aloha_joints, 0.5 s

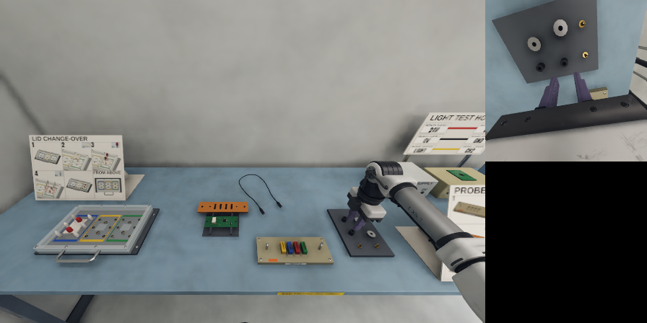R joints 89 93 -88 90 -87 92 -90, 644 -386 85, 0 0 -100, -100 -3 0, 30. Torso joints 680. Base. Camera 258 2 609, 82 2 -57, 2 -100 0
[1.546, 1.616, -1.543, 1.567, -1.524, 1.600, -1.574, 0.27, 0.680, 0.000, 0.000, 0.000]

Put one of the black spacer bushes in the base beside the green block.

[1.538, 1.590, -1.574, 1.537, -1.557, 1.568, -1.598, 0.27, 0.680, 0.000, 0.000, 0.000]
